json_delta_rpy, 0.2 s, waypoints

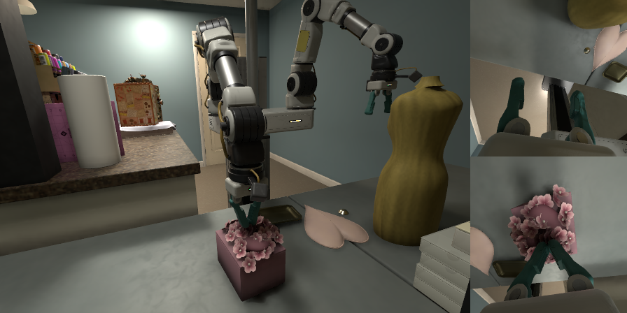R 541 -285 864, 0 0 -100, 11 -99 0, 0. L 380 251 1045, 0 0 -100, 0 -100 0, 72. Camera 913 -434 1107, -91 31 -26, 34 94 -4

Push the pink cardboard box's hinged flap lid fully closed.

{"right": {"position": {"x": -0.2, "y": -0.4, "z": 4.2}}, "left": {"position": {"x": 0.3, "y": -0.3, "z": 0.0}}}
